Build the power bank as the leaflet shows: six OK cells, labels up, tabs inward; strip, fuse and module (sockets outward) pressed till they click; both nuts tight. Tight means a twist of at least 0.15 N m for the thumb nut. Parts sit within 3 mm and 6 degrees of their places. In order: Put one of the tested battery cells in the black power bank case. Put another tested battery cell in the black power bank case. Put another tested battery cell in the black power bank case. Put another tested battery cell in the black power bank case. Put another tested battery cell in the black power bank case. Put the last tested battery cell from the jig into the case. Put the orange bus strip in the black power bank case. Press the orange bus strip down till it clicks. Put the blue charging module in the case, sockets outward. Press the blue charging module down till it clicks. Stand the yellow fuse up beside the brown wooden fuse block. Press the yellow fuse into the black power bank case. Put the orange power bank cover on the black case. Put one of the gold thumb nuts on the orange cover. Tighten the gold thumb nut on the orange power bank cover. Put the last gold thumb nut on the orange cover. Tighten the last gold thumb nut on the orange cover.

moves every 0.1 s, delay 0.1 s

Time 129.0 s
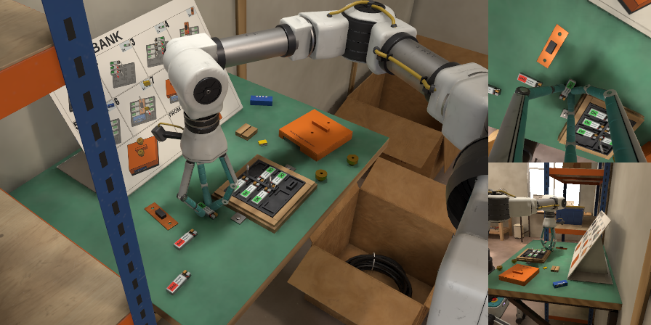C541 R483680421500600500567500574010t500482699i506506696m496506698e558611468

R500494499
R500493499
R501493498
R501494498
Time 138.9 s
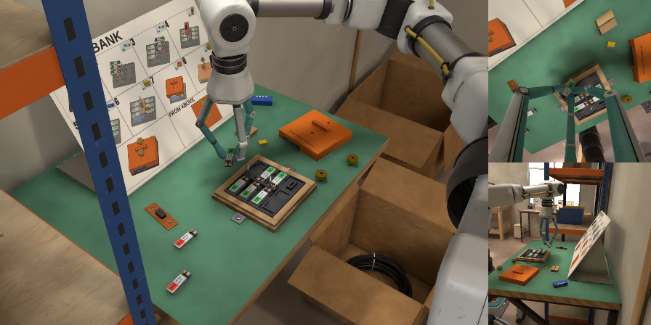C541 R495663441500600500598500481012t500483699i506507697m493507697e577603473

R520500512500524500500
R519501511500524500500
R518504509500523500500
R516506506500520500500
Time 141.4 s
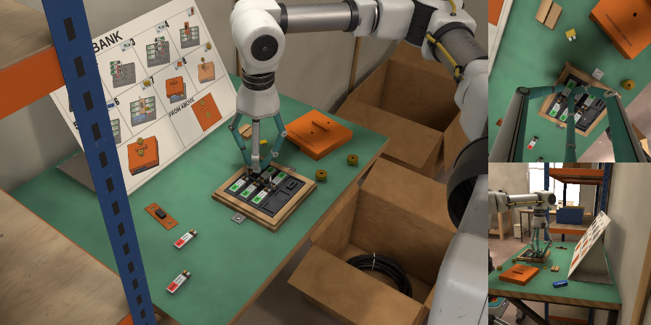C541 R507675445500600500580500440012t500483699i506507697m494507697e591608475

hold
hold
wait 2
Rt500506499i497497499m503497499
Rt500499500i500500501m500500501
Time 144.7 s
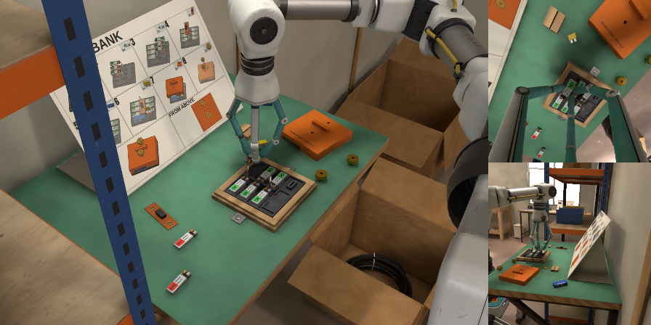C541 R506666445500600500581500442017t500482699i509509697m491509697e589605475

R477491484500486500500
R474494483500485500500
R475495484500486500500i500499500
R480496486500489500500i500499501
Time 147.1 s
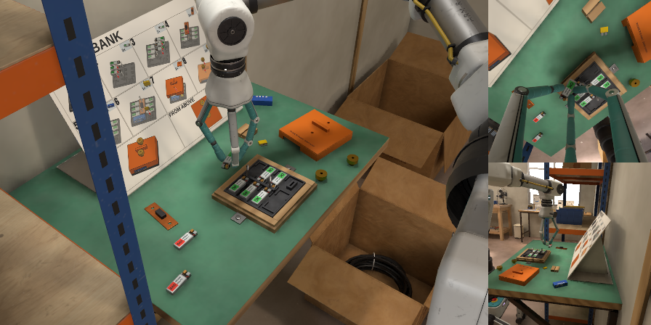C541 R494663438501600500593499463017t500481698i509509697m491509697e576580469

Rt500502500e499468487
Ri500500499
hold
Rt500501500m500499500
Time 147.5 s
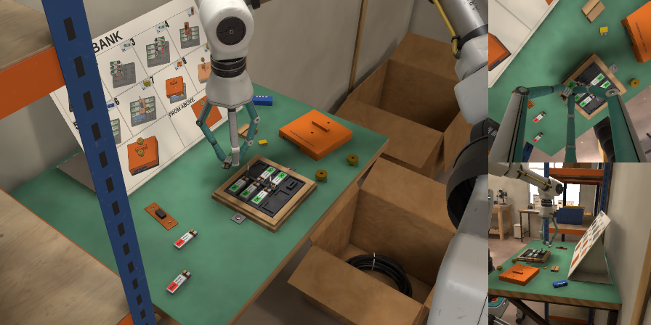C541 R494663438500600500593499462017t500482699i509509697m491509697e576568465

Ri500499500
hold
hold
R502498500i500499501
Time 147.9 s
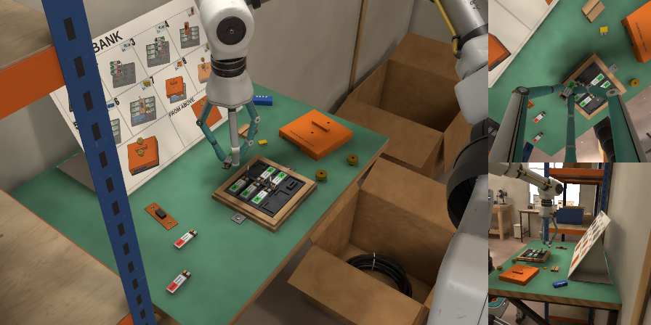C541 R494663438501600499593499462017t500481699i509509696m491509697e576567465

R504499501501502500500e506508505
R507499503501504500500m501499500e510511507
R510500505500506500500e514515509
R513500507500507500500e519518511
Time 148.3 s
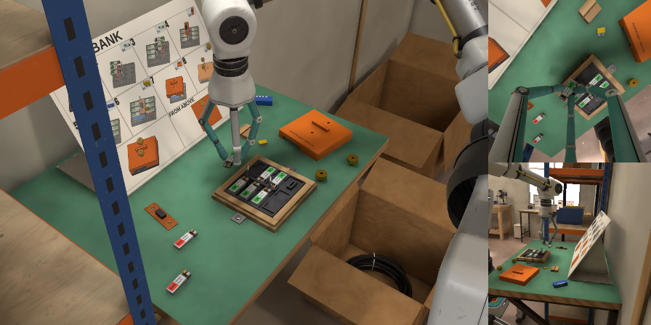C541 R496663439500600500592500460017t500481699i509509697m491509697e577568465

R516501509500509500500i499499500e521520511
R518501511500510500500m500499500
R519501511500511500500
R518501511500511500500e522515507
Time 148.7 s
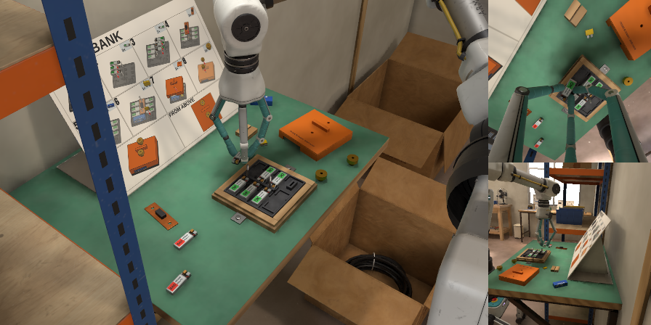C541 R500664442500600500587500451017t500481699i509509698m491509697e583573468

R517501510500510500500i500500499e522519508
R515503508501509500500t500502500
R513505507501507500500
R509508503501505500500
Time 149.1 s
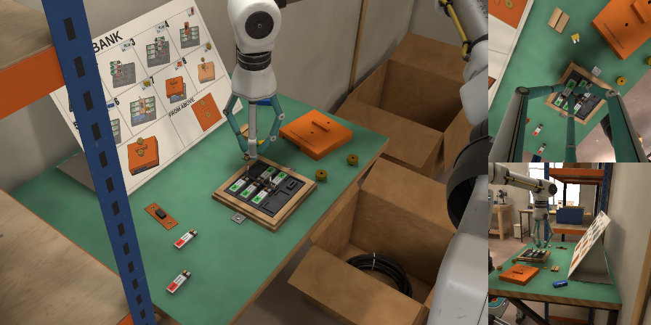C541 R505664445500600500582500442017t500482699i509509697m491509697e589578470

R505511500
R502512499i500499500
R501512498
R501511497500500500500
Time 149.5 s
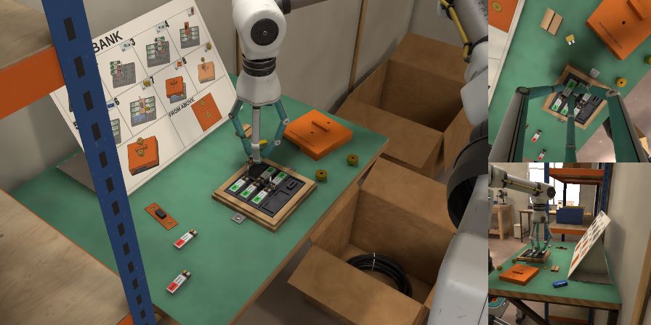C541 R507668446500600500580500440017t500482699i509509697m491509697e591580471

R502511497
R501510497t500501499
R500509498
R500507497
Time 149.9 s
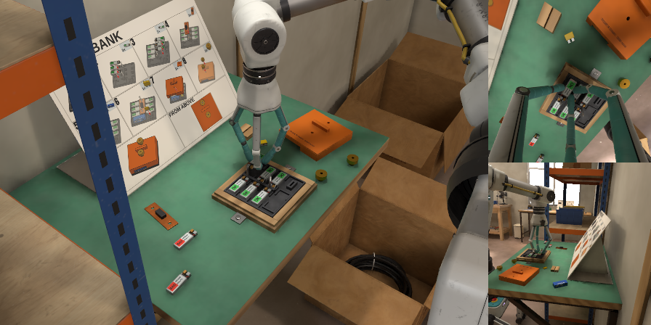C541 R508672446500600500580500440017t500482699i509509697m491509697e591582471

R499506497
R499505497
R499504498
R500503498
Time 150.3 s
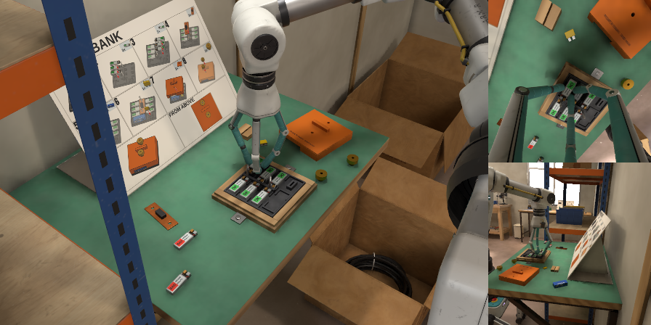C541 R507674445500600500580500440017t500481699i509509697m491509697e590582472

R500502499
hold
hold
Ri500499501
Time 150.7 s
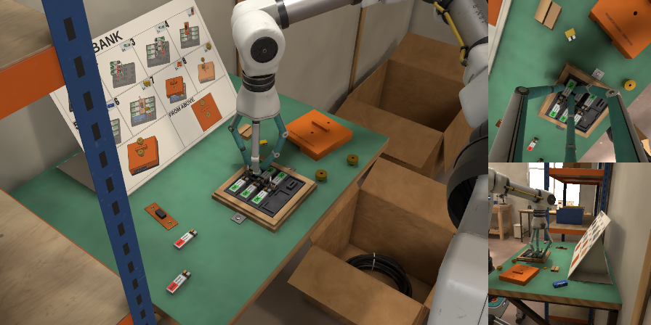C541 R507675445500600500580500440017t500481699i509509697m491509697e590583472

hold
Rt500501500
hold
Ri500499499
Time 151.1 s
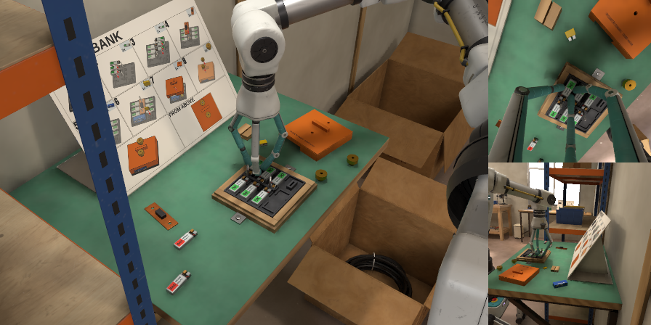C541 R507675445500600500580500440017t500481699i509509698m491509697e590583472

R500499498
R501500498
Rt500502500
R501500499
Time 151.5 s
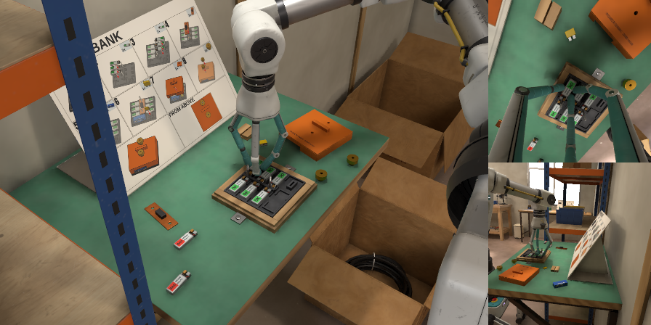C541 R507675445500600500580500440017t500481699i509509697m491509697e590583472

hold
hold
Rt500499500i502501500m498501500
Ri503501500
Rt500498500
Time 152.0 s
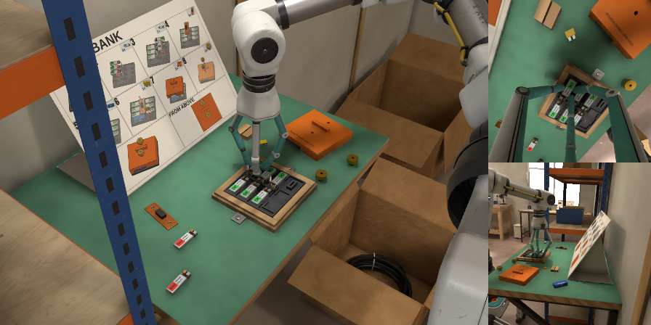C541 R507676445500600500580500440018t500481699i510509697m490509697e590583472

hold
Rt500498500i500501500
Rt500498500i499500500
Rt500498500
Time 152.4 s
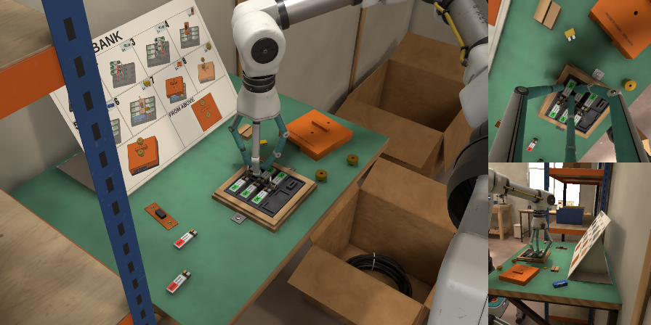C541 R507676445500600500580500440021t500480699i512510697m489510697e590583472

Rt500498500
hold
hold
Rt500501500
hold
hold
R500498498
R500497498
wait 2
